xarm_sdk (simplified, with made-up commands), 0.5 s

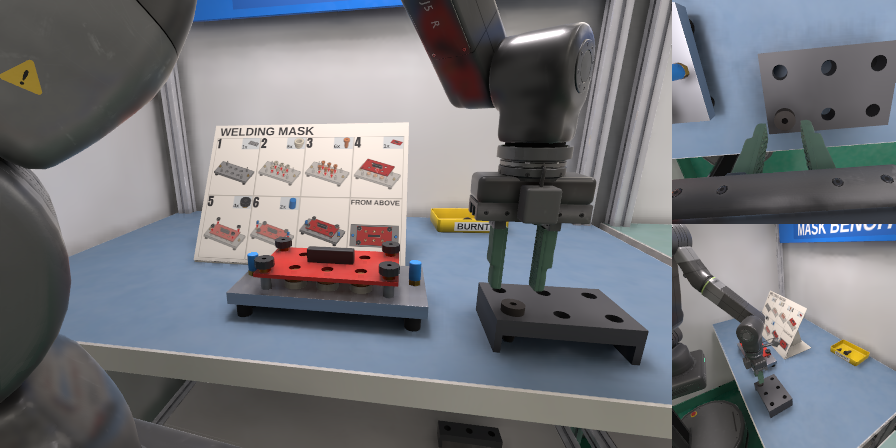R 407 -306 88, 0 0 -100, 11 -99 0, 35. Base. Camera -9 -212 265, 92 28 -28, 28 -96 -2
arm.set_servo_cartesian([406.8, -306.4, 88.4, -180.0, 0.2, 6.1])
arm.set_gripper_position(268)
base.move(0.0, 0.0, 0.0)

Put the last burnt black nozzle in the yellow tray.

arm.set_servo_cartesian([406.8, -306.9, 59.7, -180.0, 0.2, 6.1])
base.move(-0.2, 0.2, 0.0)
